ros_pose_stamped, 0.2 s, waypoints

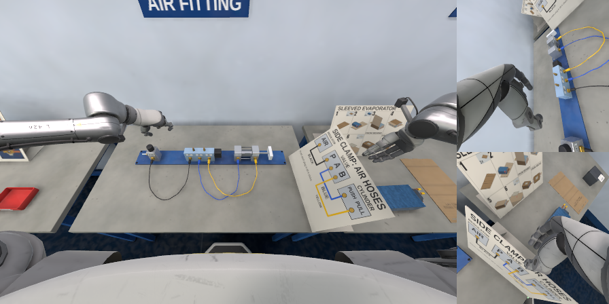R 475 -548 298, -2 50 -87, 19 -85 -50, 34, tips 14 26 134, 25 76 136, 6 76 136, -11 76 131. L 594 295 297, 31 15 -94, -44 90 0, 42, tips 12 -11 131, 16 -91 132, 7 -47 80, -11 -44 71. Base. Head 0 53. Camera 129 -2 777, 60 0 -80, 0 -100 0
right_pose: {position: {x: 0.4750, y: -0.5478, z: 0.2982}, orientation: {x: -0.961, y: -0.094, z: -0.013, w: 0.259}}
right_gripper: {position: 0.0339}
right_thumb: {thumb_x: 0.0145, thumb_y: 0.0258, thumb_z: 0.1342}
right_index: {index_x: 0.0245, index_y: 0.0760, index_z: 0.1356}
right_middle: {middle_x: 0.0063, middle_y: 0.0759, middle_z: 0.1356}
right_ring: {ring_x: -0.0109, ring_y: 0.0762, ring_z: 0.1313}
left_pose: {position: {x: 0.5939, y: 0.2952, z: 0.2968}, orientation: {x: -0.224, y: 0.959, z: 0.038, w: 0.169}}
left_gripper: {position: 0.0417}
left_thumb: {thumb_x: 0.0124, thumb_y: -0.0110, thumb_z: 0.1307}
left_index: {index_x: 0.0160, index_y: -0.0908, index_z: 0.1320}
left_middle: {middle_x: 0.0065, middle_y: -0.0469, middle_z: 0.0798}
left_ring: {ring_x: -0.0109, ring_y: -0.0435, ring_z: 0.0710}
base: {forward: 0.0000, left: 0.0000, turn_left: 0.000}
head: {pan: 0.000, tilt: 0.929}

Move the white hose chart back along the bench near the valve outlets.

right_pose: {position: {x: 0.4750, y: -0.5459, z: 0.2949}, orientation: {x: -0.961, y: -0.089, z: -0.018, w: 0.261}}
right_gripper: {position: 0.0341}
right_thumb: {thumb_x: 0.0143, thumb_y: 0.0256, thumb_z: 0.1342}
right_index: {index_x: 0.0245, index_y: 0.0765, index_z: 0.1357}
right_middle: {middle_x: 0.0063, middle_y: 0.0754, middle_z: 0.1352}
right_ring: {ring_x: -0.0110, ring_y: 0.0761, ring_z: 0.1313}
left_pose: {position: {x: 0.5937, y: 0.2957, z: 0.2967}, orientation: {x: -0.225, y: 0.959, z: 0.038, w: 0.168}}
left_gripper: {position: 0.0418}
left_thumb: {thumb_x: 0.0122, thumb_y: -0.0109, thumb_z: 0.1307}
left_index: {index_x: 0.0165, index_y: -0.0913, index_z: 0.1313}
left_middle: {middle_x: 0.0062, middle_y: -0.0471, middle_z: 0.0792}
left_ring: {ring_x: -0.0110, ring_y: -0.0435, ring_z: 0.0704}
